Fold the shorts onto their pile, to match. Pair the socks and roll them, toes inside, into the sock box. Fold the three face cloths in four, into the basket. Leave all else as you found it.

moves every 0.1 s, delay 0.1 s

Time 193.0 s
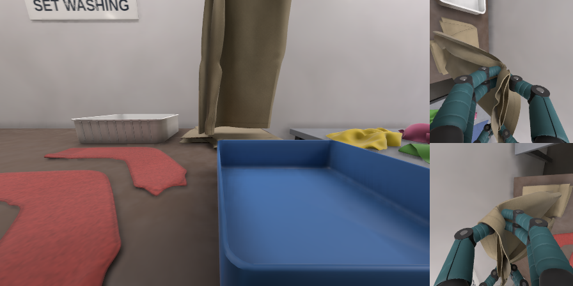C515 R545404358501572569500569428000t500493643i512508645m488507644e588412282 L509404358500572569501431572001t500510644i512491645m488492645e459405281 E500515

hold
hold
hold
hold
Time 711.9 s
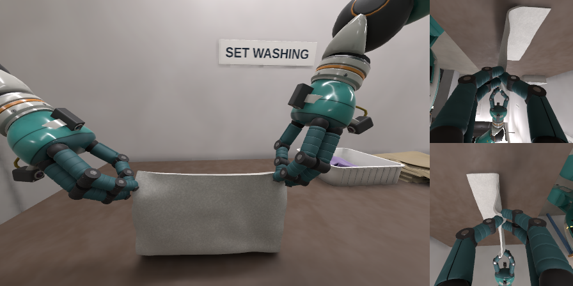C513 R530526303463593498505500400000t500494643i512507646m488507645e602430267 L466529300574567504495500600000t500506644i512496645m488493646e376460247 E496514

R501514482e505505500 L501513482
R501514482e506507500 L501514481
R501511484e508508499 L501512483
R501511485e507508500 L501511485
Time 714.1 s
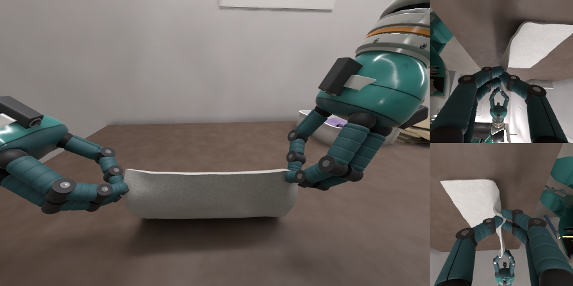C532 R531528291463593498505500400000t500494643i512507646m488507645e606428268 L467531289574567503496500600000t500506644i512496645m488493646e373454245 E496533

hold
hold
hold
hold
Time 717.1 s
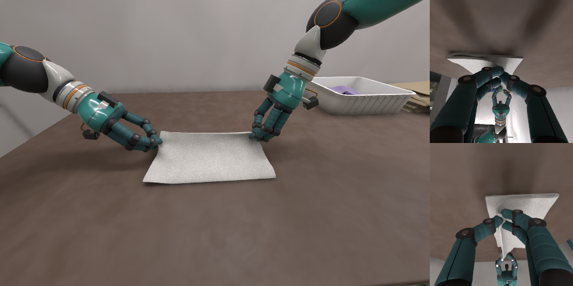C537 R529550328463593498505500400000t500494643i512507646m488507645e594454285 L465550322574567503496500600000t500506644i512496645m488493646e388475264 E496538

R500507505 L499507504
R500505503 L500505503
R500503502
hold
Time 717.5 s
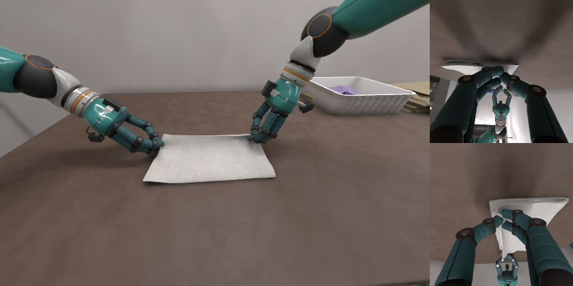C537 R528553329463593498505500400000t500494643i512507646m488507645e593456286 L465553324574567503496500600000t500506644i512496645m488493646e389477265 E496538

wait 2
R500500501t500509496i500491496m500492497 Lt500497499i500501500m500505499
Rt500502499i500497499m500498499 L499500501t500502500i500497500m500501499
R501500502t500494502i500504501m500504501 L498500502t500507501i500492501m500496500
R501500503t500491502i500506501m500506501 L498500503t500507501i500493501m500495500
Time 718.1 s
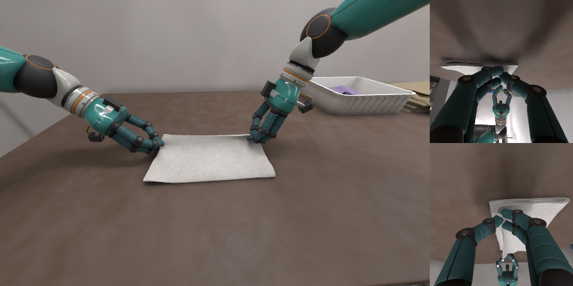C537 R529553330463593498505500400000t500493644i512508646m488508646e593456286 L464552324574567503496500600000t500507644i512494645m488493646e389477265 E496538

R501500504t500487502i500510501m500510501 L497500503t500510502i500491502m500491501
R502500504t500493501i500506500m500506500 L497500503t500506501m500494501
R502499504t500493500i500507500m500507500 L496500503t500507500i500493500m500493500
R502499504t500497500 L496499503t500503500i500496500m500496500
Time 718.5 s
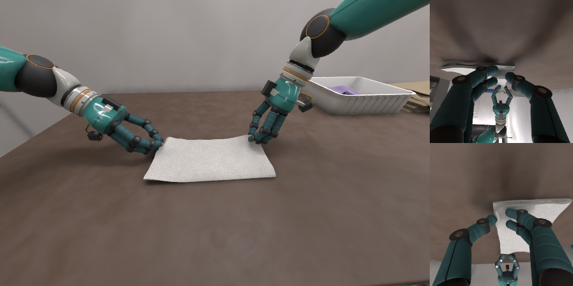C537 R529553332463593498505500400017t500482645i512516647m488516646e593457286 L463552326574567503496500600015t500517645i512485647m488485647e390478265 E496538

R503500504t500495500i500506500m500506500 L495499503t500505500i500494500m500494500
R503500503 L495499503
R505498503t500496500i500505500m500505500 L493498502t500505500i500495500m500496500
R508496503t500496500i500504500 L492496502i500496500m500497500
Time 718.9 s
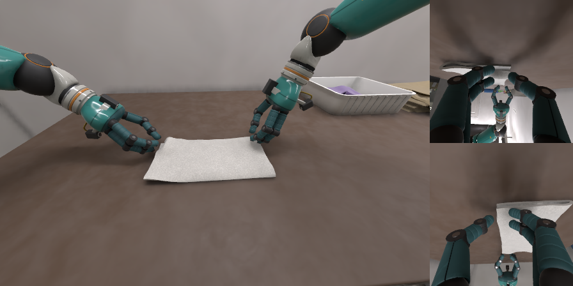C537 R531552333463593498505500400027t500477645i512522647m488522646e593457286 L460552327574567503496500600025t500522645i512480647m488479647e389478265 E496538

R511494503t500496500i500504500m500504500 L490493502t500503500m500497500
R511493503t500496500i500504500m500504500 L488491502t500503500i500497500m500496500
R509492502t500497500 L488489501m500497500
R507490501501499500500t500497500i500503500m500503500 L489489500t500502500i500498500
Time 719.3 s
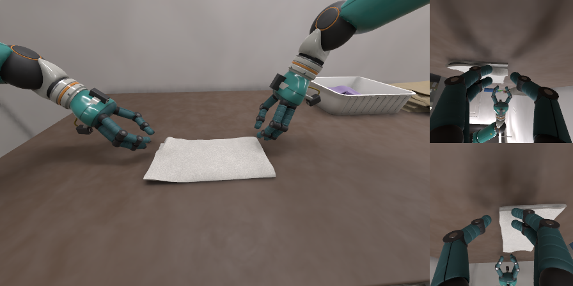C537 R535549334463593498504500400036t500473646i512526647m488526646e596456285 L456548328574567503496500600032t500525645i512476647m488476647e387475263 E496538

R503489500502495499500 L489489499501502502500
R499488499504489498500t500498500i500502500m500502500 L489489498503503504500t500501500i500499500m500499500
R497486497505486497500 L489489498503503504500i500499500
R496484496505486497500t500498500i500502500m500502500e496484500 L488489498503503504500t500501500i500499500e495484497
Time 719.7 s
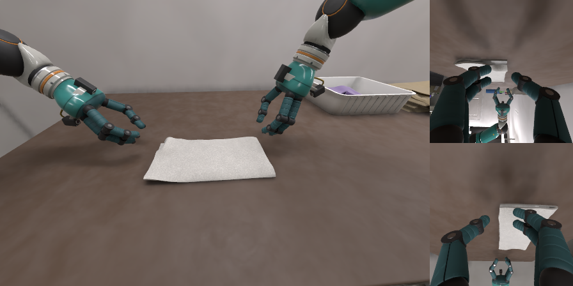C537 R535544334465594498518505402041t500471646i512528647m488528646e597453284 L451543327572570503499497600035t500526645i512475647m488475647e385471262 E496538

R495483494505486497500e496484499 L488487497503503504500
R493484493505486497500t500498500i500502500m500502500 L488486497503503504500t500501500i500499500m500499500
R493485493505486497500 L488487497503503505500
R492488493504487497500t500498500i500502500m500502500 L488488496503503505500t500501500i500499500
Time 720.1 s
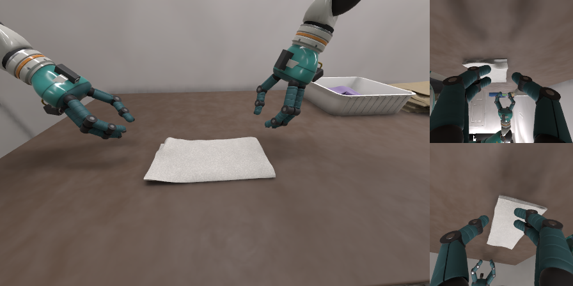C537 R533537331470595498539510408044t500469646i512530647m488530646e595447283 L445538326567574504504492600036t500527645i512474647m488474647e382464260 E496538

R492490494504487497500i500502500m500502500 L488486497503503504500
R491493493505486497500t500498500i500502500m500502500 L488485496503503504500i500499500m500499500
R491497493504485497500 L488485496503503504500
R490500494503485497500 L488486496503503504500t500501500
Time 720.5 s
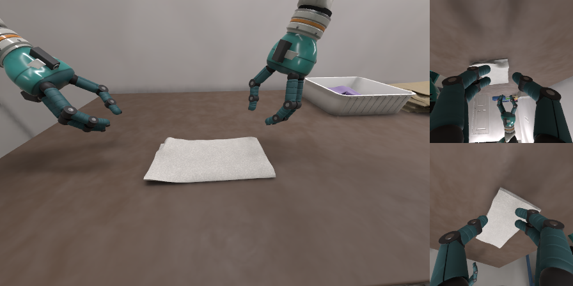C537 R529534328475597499557514419048t500467646i512532647m488532646e593444284 L440532324562578505509487599038t500528645i512473647m488473647e380459256 E496538

R487501494502485497500t500499500i500501500m500501500 L488486497503503504500
R485502493502485497500t500498500i500502500m500502500 L488486496503504504500i500499500m500499500
R484502492502486497500 L489486496503504504500
R483503492502486496500 L489487496503503505500t500501500
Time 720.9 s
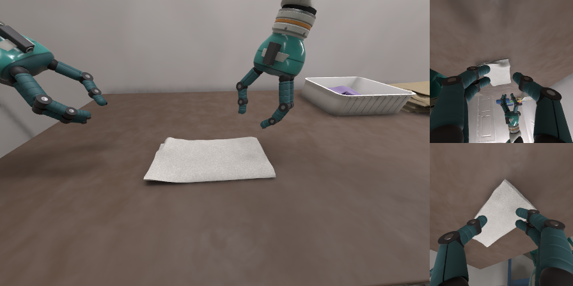C537 R523535325480598497574513434051t500465645i512533647m488533646e588444286 L435526323558581505514483598039t500529645i512472647m488472647e377454253 E496538

R481503492502485496500 L490487496503503505500
R480504492502485497500t500499500i500501500m500501500 L489487497503503504500i500499500m500499500
R481504492502485497500 L491488497503503504500
R481504492503485497500t500499500i500502500m500502500 L491489497503503504500
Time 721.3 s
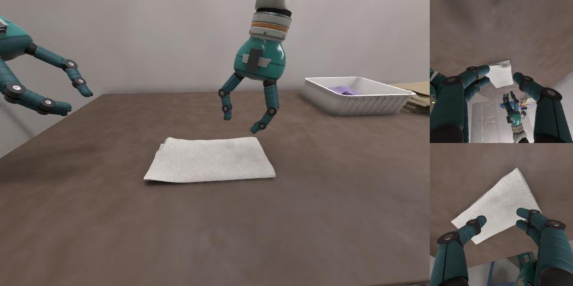C537 R515537322487599496588510453052t500465645i512534647m488534646e580445289 L430521321552585507520480596041t500529645i512472647m488472647e376450249 E496538

R481503492503485497500t500499500 L492490497503503504500
R482503492502485497500t500498500e478498504 L493490497503503504500t500501500i500499500m500499500
R483503494502485496500e479498504 L494491498503503504500
R485503494502485496500i500501500m500501500e481501503 L495493498503503504500
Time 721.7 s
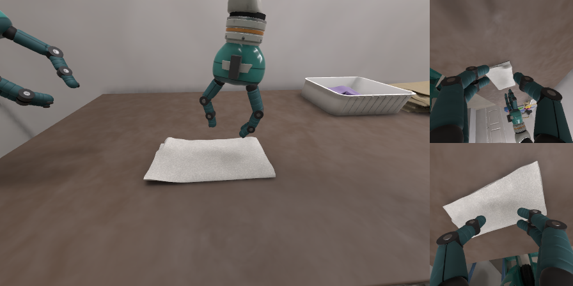C537 R507538319493600497597506475055t500463645i512535647m488535646e571444291 L427516320548587509525477594042t500530645i512471647m488471647e374447246 E496538

R487503495502486497500e484502502 L495494498504503505500
R490501497503486497500t500499500i500502500m500502500 L497494498504503504500t500501500i500499500m500499500
R493503496502485497500i500501500m500501500 L498498498503503504500
R495501498502486497500i500501500 L499498500503503504500
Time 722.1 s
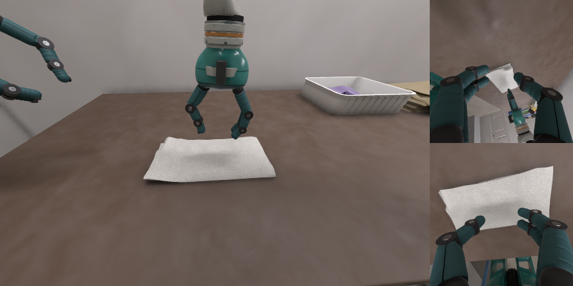C537 R503539317498600499600502496057t500462645i512536647m488536646e564445291 L425514319542590512531473591043t500531645i512470647m488470647e374444245 E496538

R497500500501491498500
hold
hold
hold
R499508499
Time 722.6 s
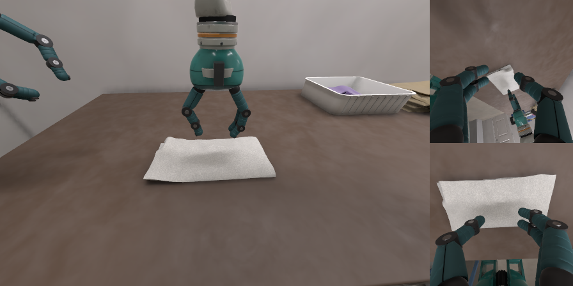C537 R502539317500600500600500504057t500462645i512537647m488536646e563445291 L425514319541590513533473590044t500531645i512470647m488470647e374444244 E496538

R499517499
R498521499
R498519500
R498519500
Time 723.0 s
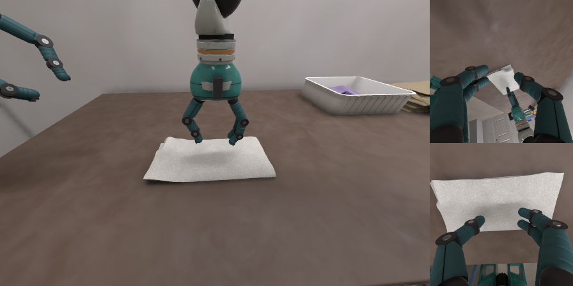C537 R502545317500600499600500504057t500462645i512537647m488536646e561450292 L425514319541590513533473590044t500531645i512470647m488470647e374444244 E496538

R498519499
R498520499
R498519500
R499511500
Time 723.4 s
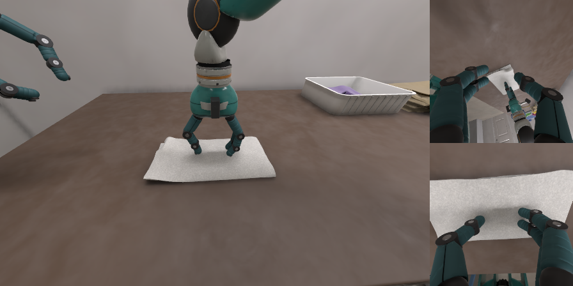C537 R501554317500600499600500504057t500462645i512537647m488537646e559456293 L425514319541590513533473590044t500531645i512470647m488470647e374444244 E496538

R500504500
Rt500502500i500497500m500498500
Rt500504500m500497500
Rt500509499i500494500m500494500
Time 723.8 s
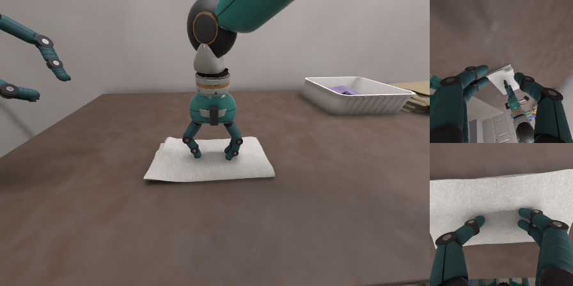C537 R501555317501600500600499504057t500463645i512537646m488537646e558456293 L425514319541590513533473590044t500531645i512470647m488470647e374444245 E496538

Rt500512498i500491499m500491499
Rt500511498i500490499m500491499
Rt500509498i500490499m500491499
Rt500507499i500492500m500492500
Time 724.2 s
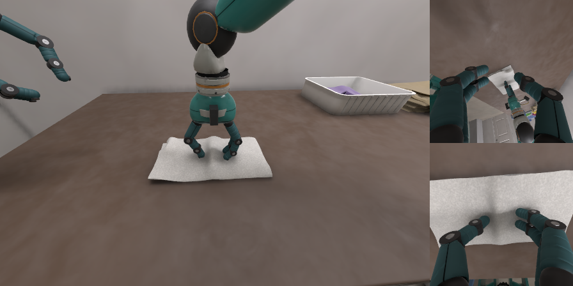C537 R501555317501600500600499504039t500474644i512530645m488529645e558456293 L425514319541590513533473590044t500531645i512470647m488470647e374444244 E496538

Ri500493500
Rt500505500m500495500
Ri500496500m500496500
Rt500503500i500496500m500496500
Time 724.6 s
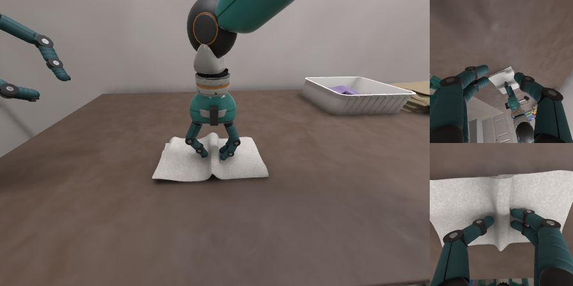C537 R501555317501600500600499504026t500480643i512523645m488523645e558456293 L425514319541590513533473590044t500531645i512470647m488470647e374444244 E496538

Rt500504500i500495500m500495500 L499500500
Rt500505500i500495500m500495500
Rt500506499i500495500m500495500
Ri500494499m500495499
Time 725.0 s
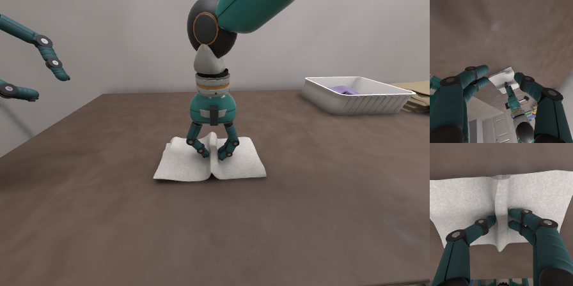C537 R501555317500600500600500504019t500483643i512519645m488519645e558456293 L425514319541590513533473590044t500531645i512470647m488470647e374444244 E496538

Rt500506498i500494499m500495499
Rm500495499
Ri500495499
Rt500505499m500496500
Rm500496500
Rt500505499
Rt500506498i500495499m500495499
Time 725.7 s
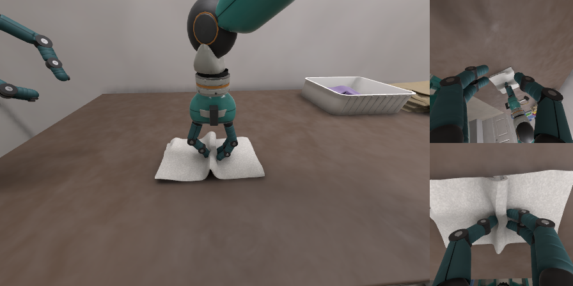C537 R501555317500600500600500504012t500486643i512515645m488514645e558456293 L425514319541590513533473590044t500531645i512470647m488470647e374444244 E496538

hold
Ri500494499
hold
hold
Rt500506498
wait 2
R500498500
R501492500
R501484500t500506498m500496499
R500477500i500495499m500496499
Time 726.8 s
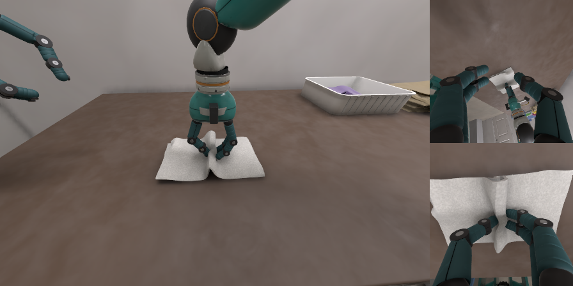C537 R501553317500600500600500504009t500487643i512514645m488513645e560453293 L425514319541590513533473590044t500531645i512470647m488470647e374444244 E496538

R500472500t500505499
R500469500t500505499e504477496
R500469500500500500500i500495499m500495499
R500470500t500506498
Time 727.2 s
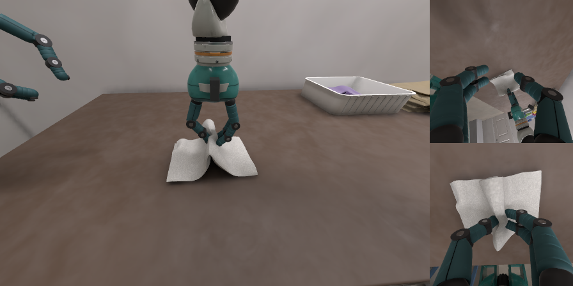C537 R501540317500600500600500504008t500488644i512513645m488513645e561445291 L425514319541590513533472590044t500531645i512470647m488470647e374444244 E496538

R502473500500504500500t500507498
R504472501500507500500i500494498m500494498
R508470502499509500500
R511468502499509500500t500507497
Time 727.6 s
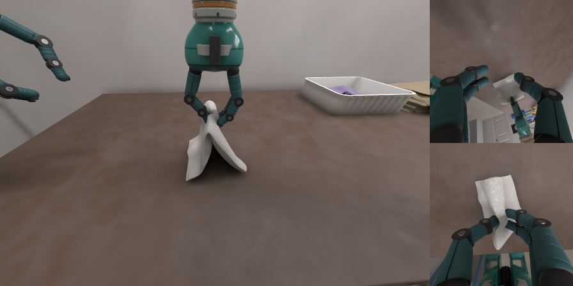C537 R502528317500600500600500497007t500489644i512513646m488513645e565437289 L425514319541590513533473590044t500531645i512470647m488470647e374444244 E496538

R514468503500509499500i500493498
R516467503500509499500
R517468503500509500500
R518469504500509500500m500493498
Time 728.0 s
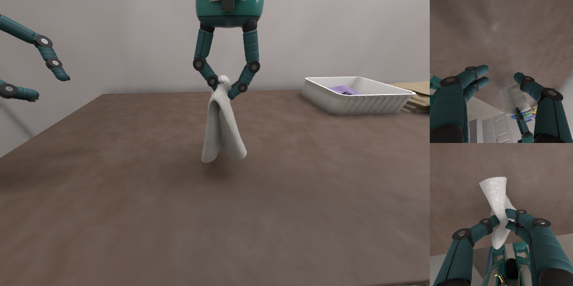C537 R508514318500600500599500484006t500489644i512512646m488513645e572429286 L425514319541590513533473590044t500531645i512470647m488470647e374444244 E496538

R517471504499509500500
R516474503499509500500e511485491
R514478503500509500500
R512481503500509499500
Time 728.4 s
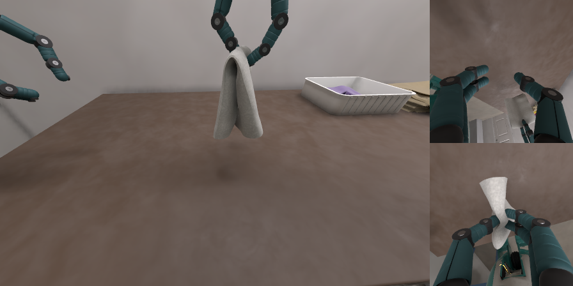C537 R515502319500600500595500470006t500489644i512512646m488512646e578423281 L425514319541590513533473590044t500531645i512470647m488470647e374444244 E496538

R509487502500509499500
R506492501500509500500
hold
R501499500
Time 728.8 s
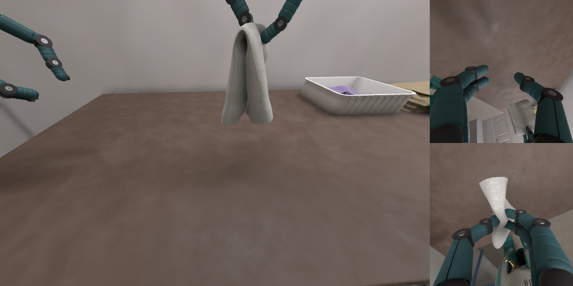C537 R519496320500600500591500458006t500489644i512512646m488512646e580421280 L425514319541590513533473590044t500531645i512470647m488470647e374444244 E496538

hold
hold
hold
hold
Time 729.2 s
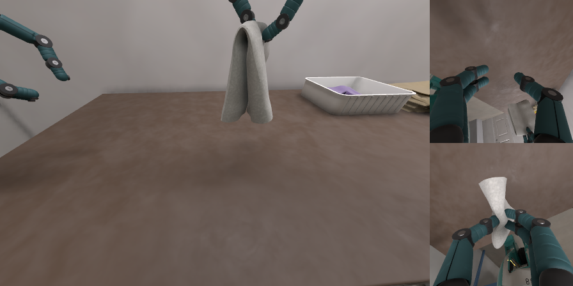C537 R519496320500600500591500458006t500489644i512512646m488512646e580421280 L425514319541590513533473590044t500531645i512470647m488470647e374444244 E496538

hold
hold
hold
hold
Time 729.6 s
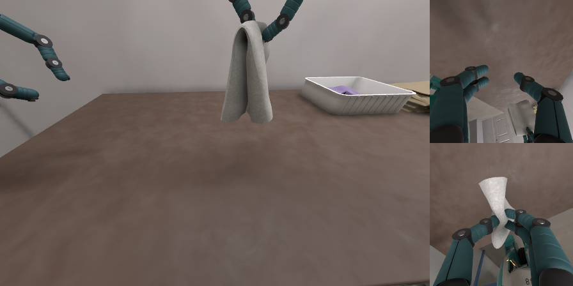C537 R519496320500600500591500458006t500489644i512512646m488512646e580421280 L425514319541590513533473590044t500531645i512470647m488470647e374444244 E496538

hold
hold
hold
hold
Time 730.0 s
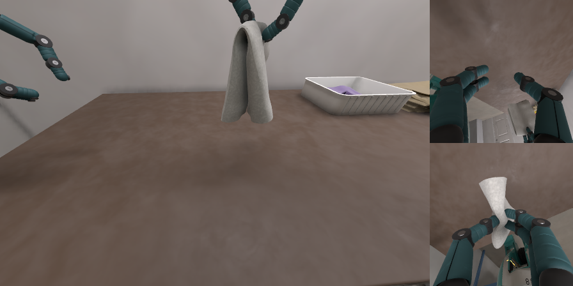C537 R519496320500600500591500458006t500489644i512512646m488512646e580421280 L425514319541590513533473590044t500531645i512470647m488470647e374444244 E496538

hold
hold
hold
B500499501
B499497502
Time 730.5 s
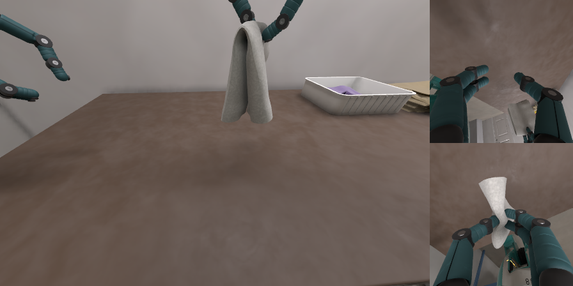C537 R519496320500600500591500458006t500489644i512512646m488512646e580421280 L425514319541590513533473590044t500531645i512470647m488470647e374444244 E496538

B498494504
B497491507
B497489510
B496486512
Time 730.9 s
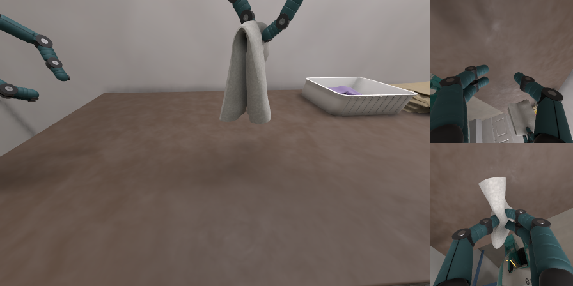C537 R519496320500600500591500458006t500489644i512512646m488512646e581421280 L425514319541590513533473590044t500531645i512470647m488470647e374444244 E496538

B495483515
B494480517
B493478519
B492475520
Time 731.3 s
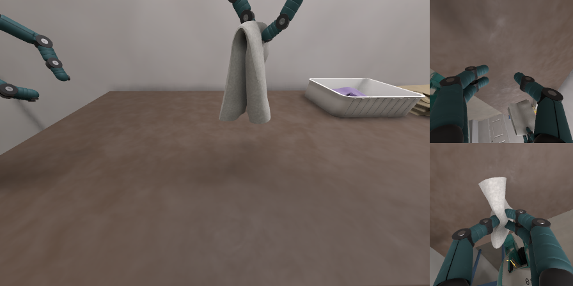C537 R519496320500600500591500458006t500489644i512512646m488512646e581421280 L425514319541590513533473590044t500531645i512470647m488470647e375444243 E496538

B492473523
B492471525
B491469526
B490467527
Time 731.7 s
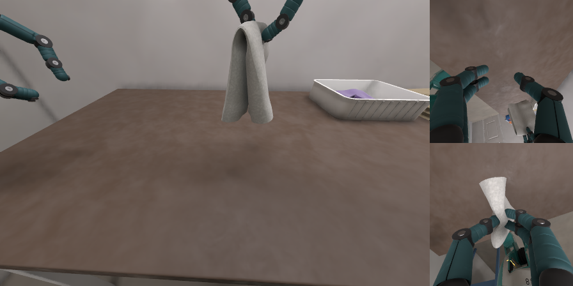C537 R519496320500600500591500458006t500489644i512512646m488512646e581421280 L425514319541590513533473590044t500531645i512470647m488470647e375444242 E496538

B490465529
B490464531
B489463532
B489462532
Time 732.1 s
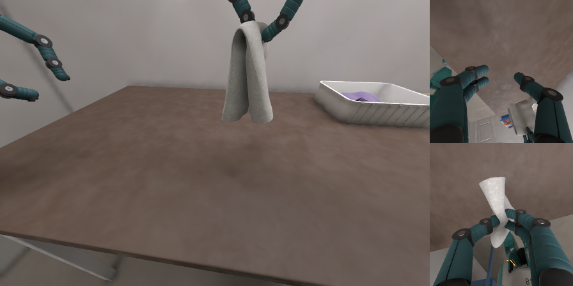C537 R519496320500600500591500458006t500489644i512512646m488512646e581421280 L425514319541590513533472590044t500531645i512470647m488470647e375444242 E496538

B489461533
B489460533
B489459534
B489459534
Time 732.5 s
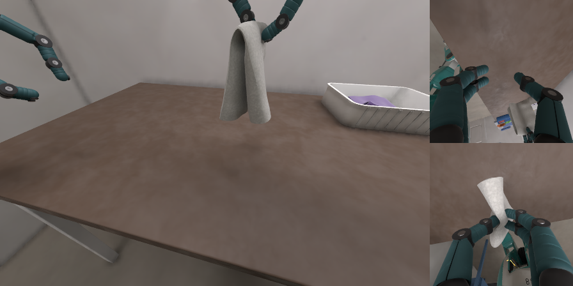C537 R519496320500600500591500458006t500489644i512512646m488512646e581421280 L425514319541590513533472590044t500531645i512470647m488470647e375444242 E496538

B488460534
B488461533
B489461533
B489461533
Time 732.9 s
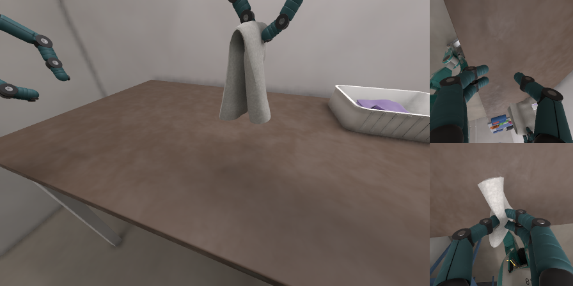C537 R519496320500600500591500458006t500489644i512512646m488512646e581421280 L425514319541590513533472590044t500531645i512470647m488470647e375444242 E496538

Rt500508497 B489462532
B490464531
B490465529
B490466528
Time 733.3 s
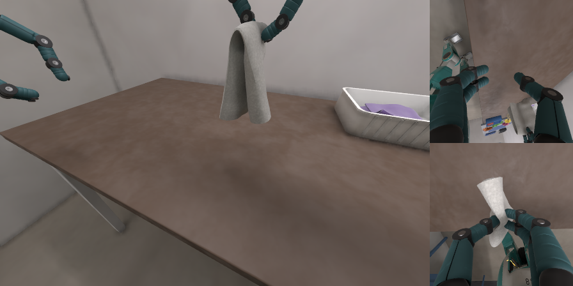C537 R519496320500600500591500458006t500489644i512513646m488511646e581421280 L425514319541590513533472590044t500531645i512470647m488470647e375444242 E496538

B491468527
B492470525
B492473523
B492475522
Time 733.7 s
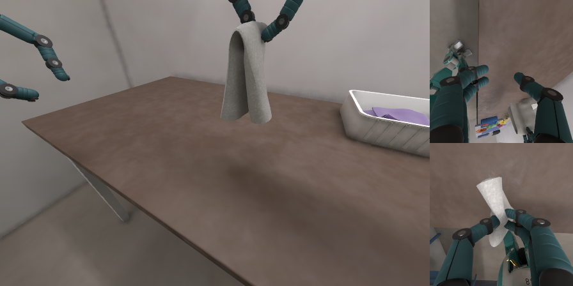C537 R519496320500600500591500458006t500489644i512513646m488511646e581421280 L425514319541590513533473590044t500531645i512470647m488470647e374444243 E496538

B493477520
B494479517
B494482515
B495485513
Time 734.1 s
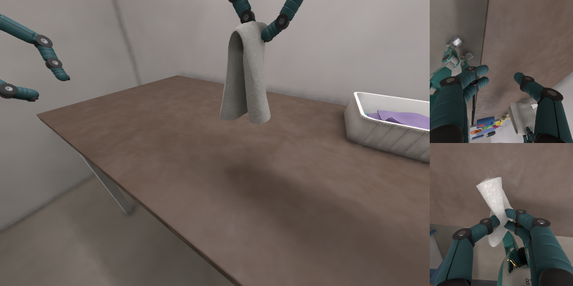C537 R519496320500600500591500458006t500489644i512513646m488511646e580421280 L425514319541590513533473590044t500531645i512470647m488470647e374444243 E496538

B496488511
B497491508
Ri500493497 B498493505
B499496503
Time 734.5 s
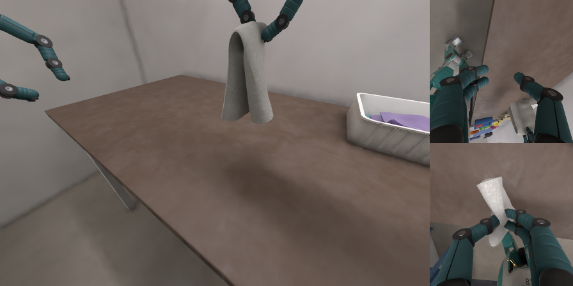C537 R519496320500600500591500458006t500489644i512513646m488511646e580421280 L425514319541590513533473590044t500531645i512470647m488470647e374444244 E496538

hold
hold
hold
hold
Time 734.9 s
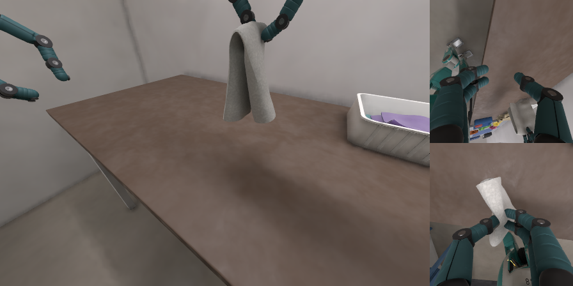C537 R519496320500600500591500458006t500489644i512512646m488511646e580421280 L425514319541590513533473590044t500531645i512470647m488470647e374444244 E496538

hold
E492496
E468485
E435469
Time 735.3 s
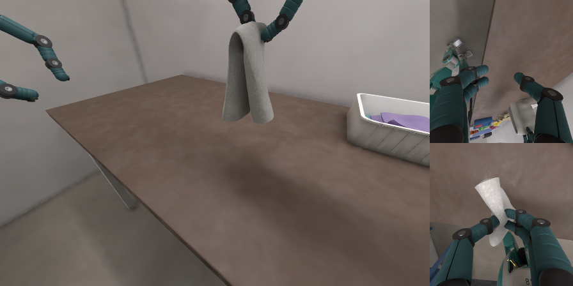C537 R517497320500600500592500460006t500489644i512512646m488511646e579421281 L423514318541590513531473591044t500531645i512470647m488470647e373444242 E495537

E404455
E387447
E389448
E411458
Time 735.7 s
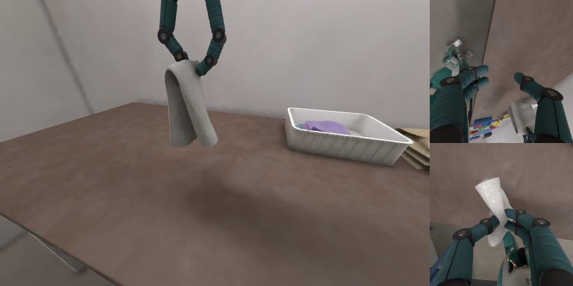C526 R481501318500600500600500498006t500489644i512512646m488511646e553425306 L395518280532590528494473596044t500531645i512470647m488470647e378448190 E472527

E445474
hold
hold
hold
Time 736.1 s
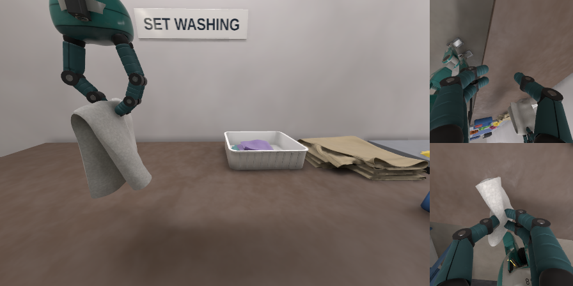C520 R459503310500600500597500523006t500489644i512512646m488511646e532428316 L385521251524590535470473592044t500531645i512470647m488470647e391451161 E458520

hold
hold
hold
hold
